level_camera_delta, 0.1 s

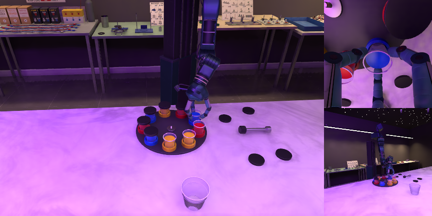R 154 615 906, 0 100 0, 76 0 65, 45, tips 0 -31 152, 26 15 152, -27 16 152. Base. Camera 671, 0 54 84, 100 0 0

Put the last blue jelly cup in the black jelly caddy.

R500500499500500500502t500498500i501501500m500501500 B500500500
